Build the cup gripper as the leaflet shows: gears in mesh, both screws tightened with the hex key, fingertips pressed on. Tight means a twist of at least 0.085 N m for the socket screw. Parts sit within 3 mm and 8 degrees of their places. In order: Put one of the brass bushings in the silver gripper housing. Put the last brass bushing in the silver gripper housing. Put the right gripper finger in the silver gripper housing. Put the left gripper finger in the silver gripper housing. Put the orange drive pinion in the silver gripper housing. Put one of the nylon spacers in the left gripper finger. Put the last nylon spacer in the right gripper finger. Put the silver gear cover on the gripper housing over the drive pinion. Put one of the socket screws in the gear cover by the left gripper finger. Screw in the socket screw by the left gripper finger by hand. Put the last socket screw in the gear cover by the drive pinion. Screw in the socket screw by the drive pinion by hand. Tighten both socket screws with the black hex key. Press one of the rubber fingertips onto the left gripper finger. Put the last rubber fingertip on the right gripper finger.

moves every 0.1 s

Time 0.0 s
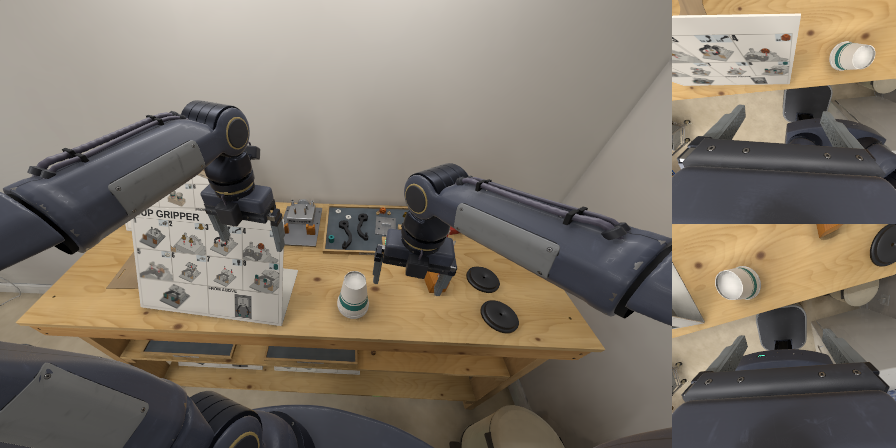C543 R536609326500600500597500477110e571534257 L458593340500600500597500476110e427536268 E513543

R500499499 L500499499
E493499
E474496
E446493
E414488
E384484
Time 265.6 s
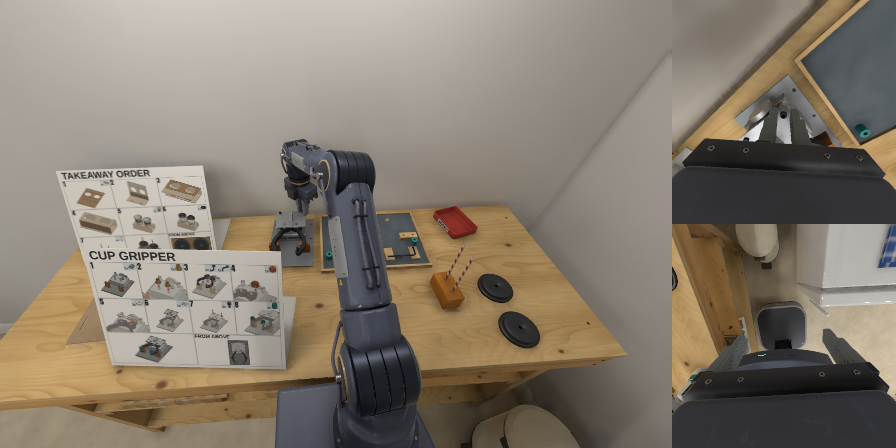C545 R602608229500600500510500401110e549533173 L471651419499600500575501434017e505567352 E584545

L499499499501446499500
L500500499500447500500
L500500500500446500500
L501500499500446499500
L500499499501445500500e510504504
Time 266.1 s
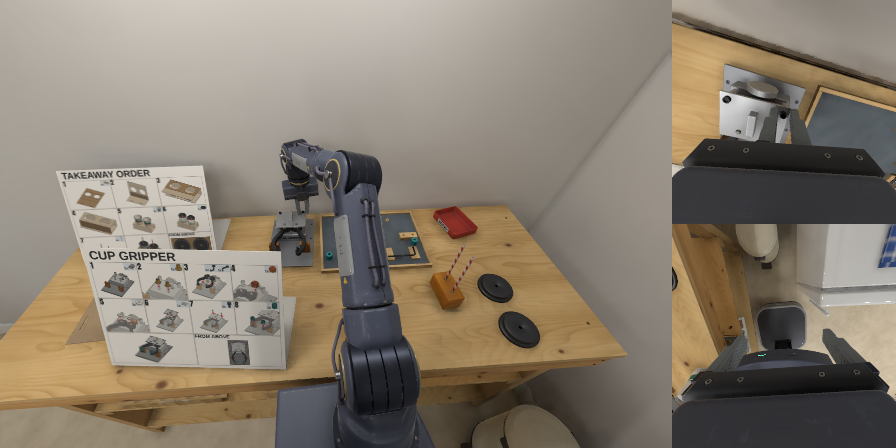C545 R602608229500600500510500401110e549533173 L471651419500600500595500533017e508569354 E584545

L500499499501446500500
L500499499501446500500
L499500498500446499500
L499500499500458499500
L499499499500477500500
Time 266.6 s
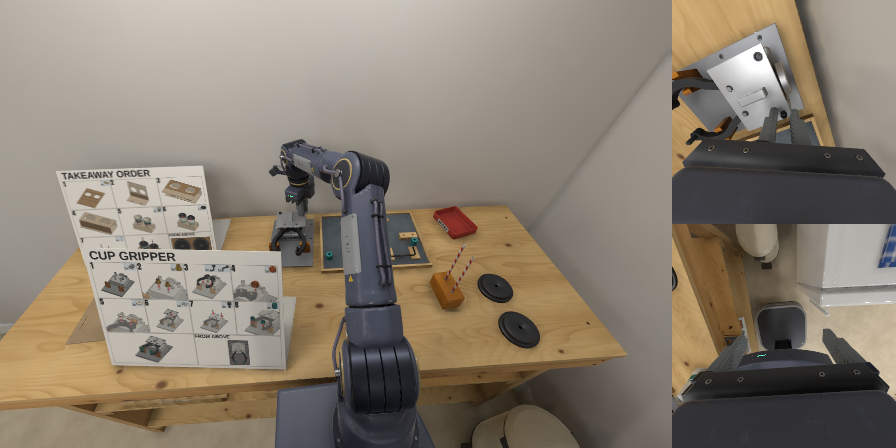C545 R602608229500600500510500401110e549533173 L471651419500600500537500593017e512571355 E584545

hold
hold
hold
L500499499500500500497
hold
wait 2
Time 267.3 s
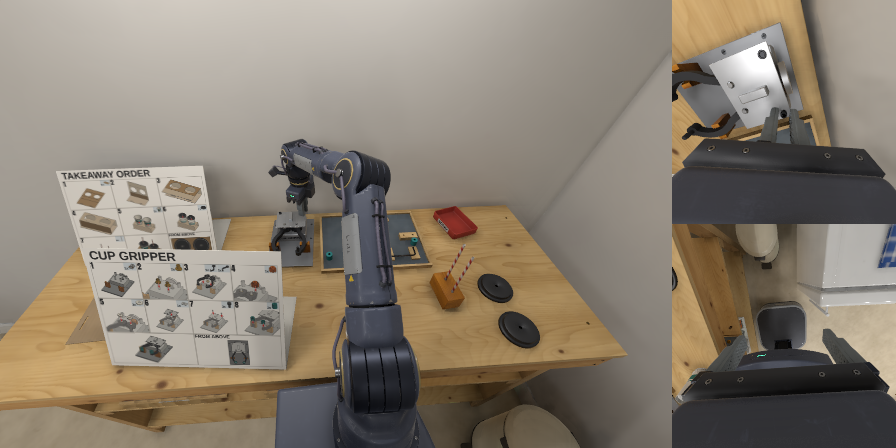C545 R602608229500600500510500401110e549533173 L471651419500600500536500593014e512571355 E584545

L499500499501500500497
hold
L500499499500500500497
hold
hold
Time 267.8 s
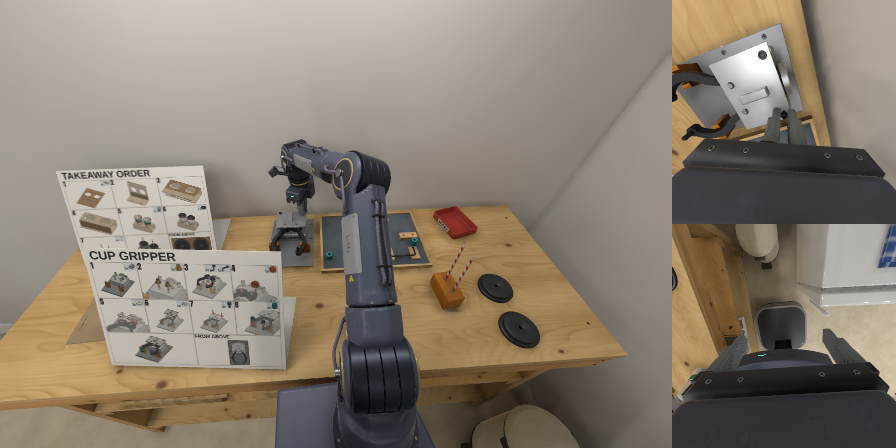C545 R602608229500600500510500401110e549533173 L471651419500600500535500593009e512571355 E584545

hold
L500499499500512500500
L500499499500532500500
L500499499500548499500
L500499499500553499500
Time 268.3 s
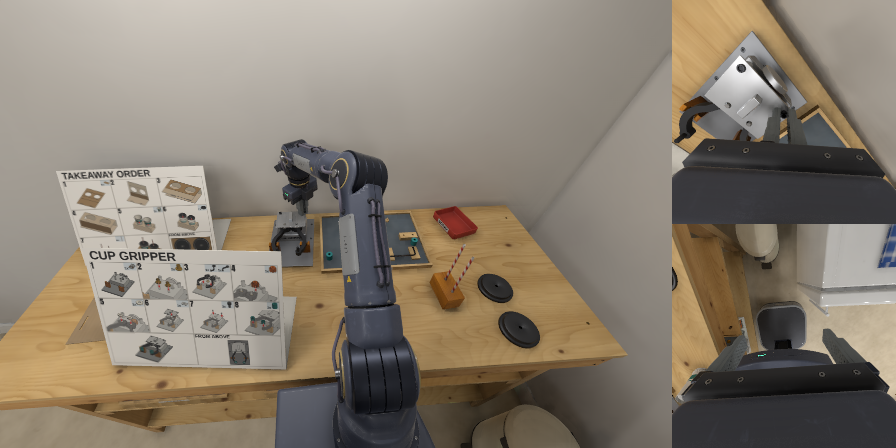C545 R602608229500600500510500401110e549533173 L471651419500600500567500574009e511570355 E584545

L499499499500556500500
L500498499500555500500
L500498498500555500500
L500498498500555499500
L500497498500555500500
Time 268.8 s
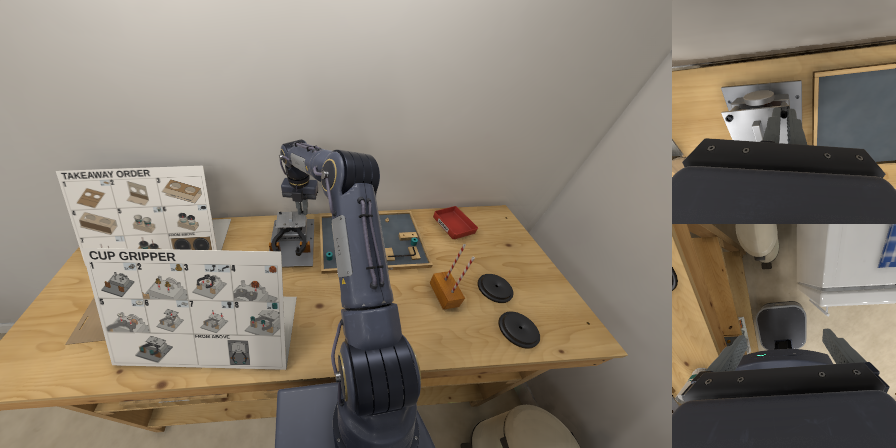C545 R602608229500600500510500401110e549533173 L471651419500600500599500486009e507568353 E584545

L501497498500555500500
L501497498500555500500
L501497498500554499500
L501498498500554499500
L501498498500555500500
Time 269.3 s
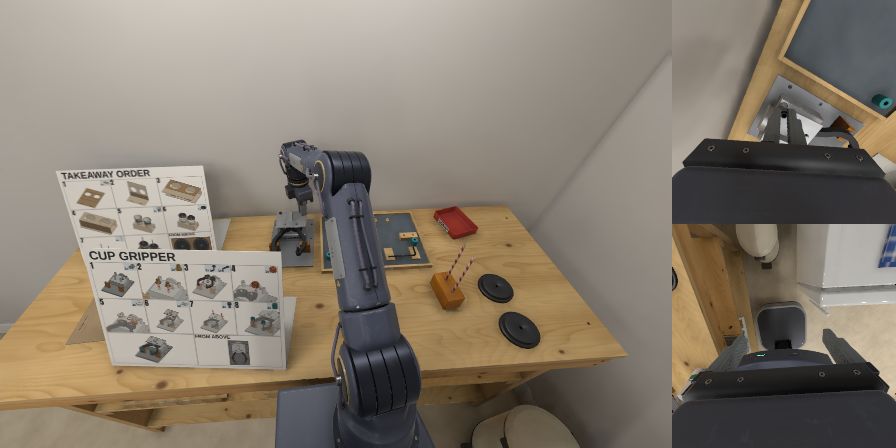C545 R602608229500600500510500401110e549533172 L471651419500600500536500407009e503567351 E584545

L501498498500543500508
L501498498499522499500
L501498497499507499500
L501498498
L500499499500488500500
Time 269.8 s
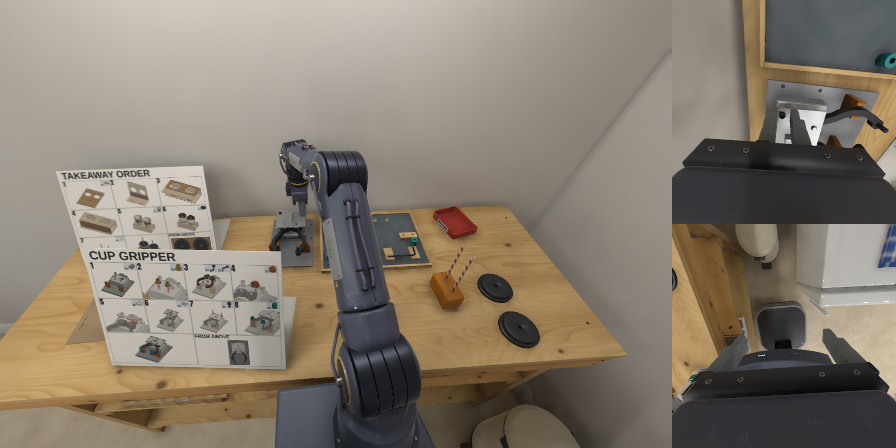C545 R602608229500600500510500401110e549533173 L472651418500600499508499400017e501566351 E584545

L500500499500467500500
L500500499500452500500
L500499500500447500500
L499499500500446500500
L499499499500445500500
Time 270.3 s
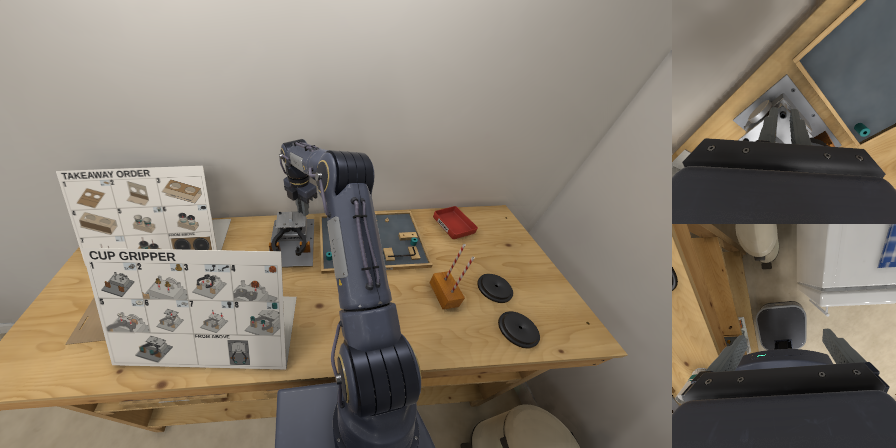C545 R602608229500600500510500401110e549533173 L471651419500600499574499433017e504567352 E584545

L499499499500445500500
L500499499500445500500
L500500500500446500500
L500500499500446500500
L499499499501445500500
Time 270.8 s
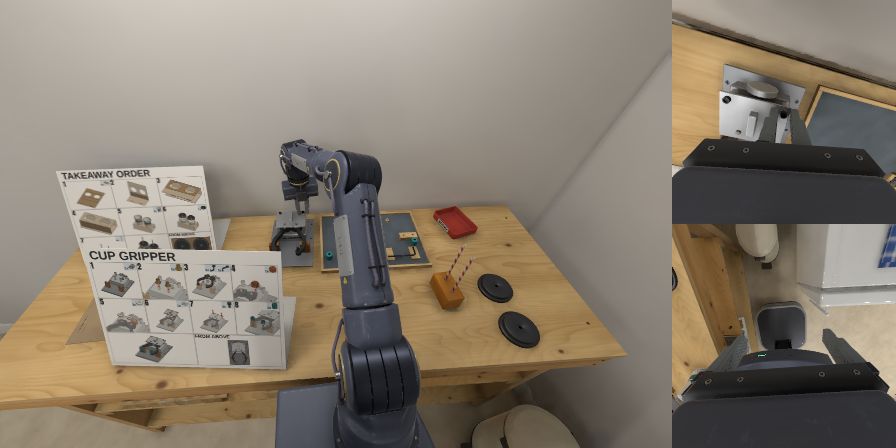C545 R602608229500600500510500401110e549533173 L471651419500600500595500532017e508569354 E584545

L499498499501446500500
L499499499500445500500
L500500499500446500500
L500499499500456500500
L500499498500476500500
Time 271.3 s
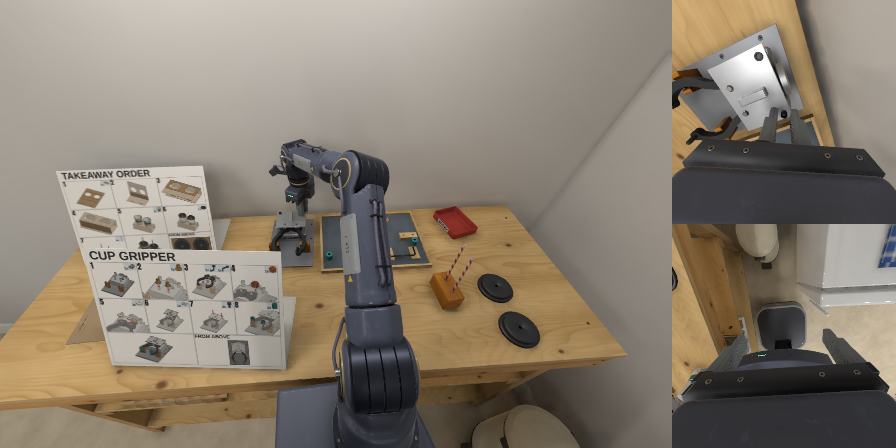C545 R602608229500600500510500401110e549533173 L471651419500600500541500591017e511570355 E584545

hold
hold
hold
L500499499500501500497
hold
hold
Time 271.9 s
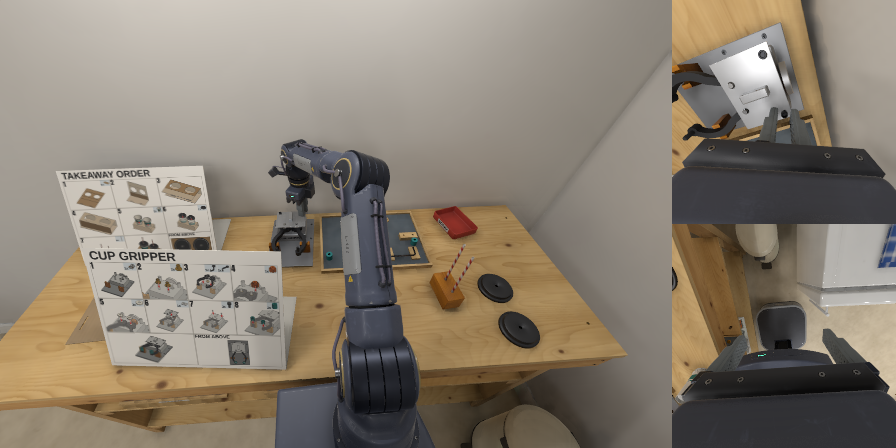C545 R602608229500600500510500401110e549533173 L471651419500600500536500593017e512570355 E584545

hold
hold
L499499499500500500497
hold
L499499499500500500497
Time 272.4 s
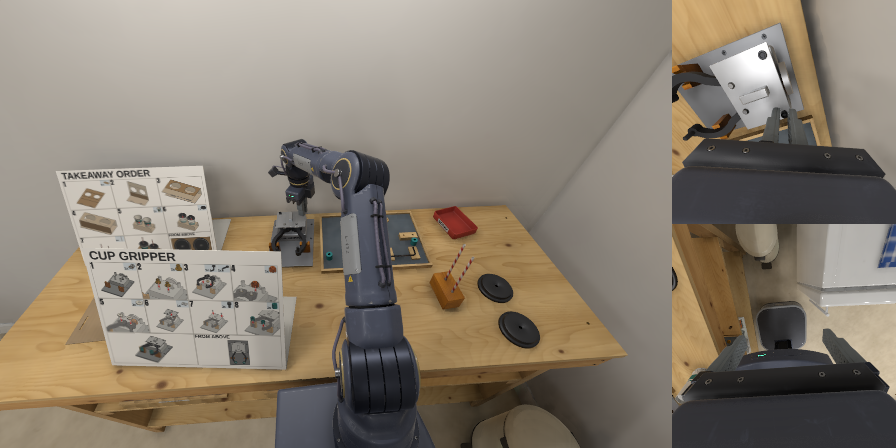C545 R602608229500600500510500401110e549533173 L471651419500600500536500593009e512570355 E584545

hold
hold
L500499498500511500500
L500499498500532500500e499499500
L500499498500548500500
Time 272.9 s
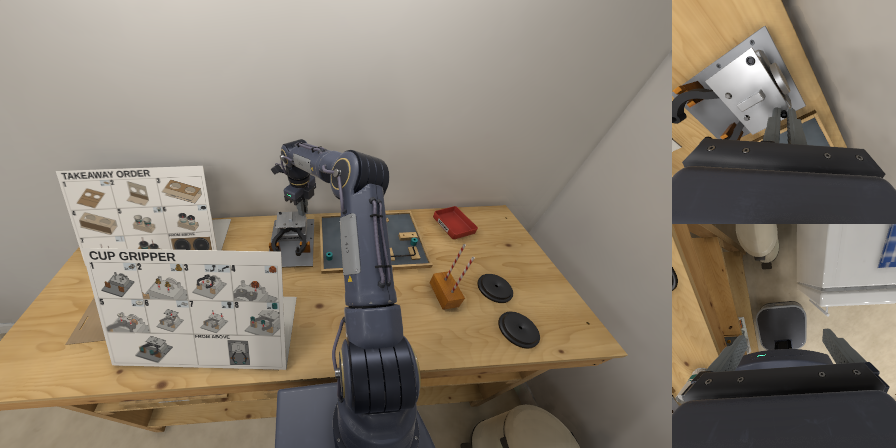C545 R602608229500600500510500401110e549533173 L471651419500600500560500580009e511570355 E584545

L500499498500554500500
L500499499500555500500
L500499499500555500500
L500499499500555500500
L501499499500554500500
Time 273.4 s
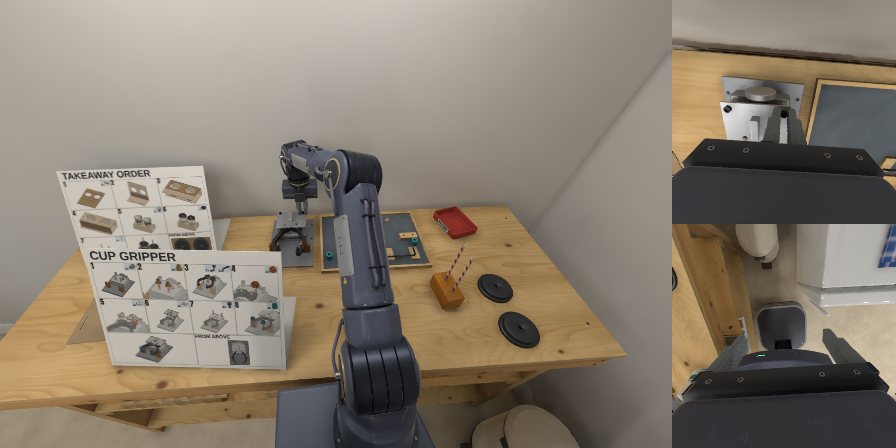C545 R602608229500600500510500401110e549533173 L471651419500600501600500496009e508568353 E584545

L501499499500554500500
L501499499500555500500
L501499499499554500500
L501499499499556500500
L501499499500555499500
